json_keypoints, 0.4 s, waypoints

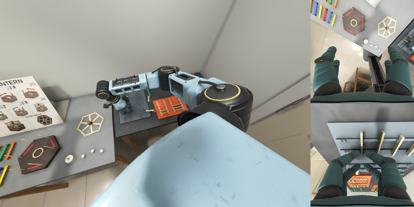R 458 -178 851, -16 -27 -95, 86 -52 0, 9, tips 19 -12 132, 19 12 132, -19 12 131, -19 -12 131. L 533 250 1180, 0 0 -100, 0 -100 0, 112, tips 19 66 131, 19 -66 131, -19 -66 131, -19 66 131. Base. Head -47 57. Camera 103 -51 1430, 38 -40 -84, -73 -69 0
{"right": {"points": [477.1, -145.5, 965.5, 445.6, -170.1, 851.4, 470.2, -184.9, 851.4], "thumb": [18.5, -12.5, 131.6], "index": [18.6, 12.4, 131.8], "middle": [-18.6, 12.4, 131.5], "ring": [-18.6, -12.4, 131.2]}, "left": {"points": [533.6, 250.0, 1299.8, 533.3, 184.0, 1179.9, 533.3, 315.7, 1179.8], "thumb": [18.6, 66.1, 131.0], "index": [18.6, -66.1, 131.0], "middle": [-18.6, -66.1, 131.0], "ring": [-18.6, 66.1, 131.0]}, "base": [0.0, 0.0, 0.000], "head": [-0.814, 0.987]}

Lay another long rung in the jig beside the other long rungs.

{"right": {"points": [476.7, -144.7, 950.3, 444.0, -168.5, 836.2, 471.2, -184.9, 836.3], "thumb": [18.5, -14.2, 131.6], "index": [18.6, 14.3, 131.8], "middle": [-18.6, 14.2, 131.5], "ring": [-18.6, -14.3, 131.2]}, "left": {"points": [533.5, 250.0, 1299.8, 533.3, 184.1, 1179.9, 533.2, 315.8, 1179.8]}, "base": [0.0, -0.1, 0.000], "head": [-0.813, 0.987]}
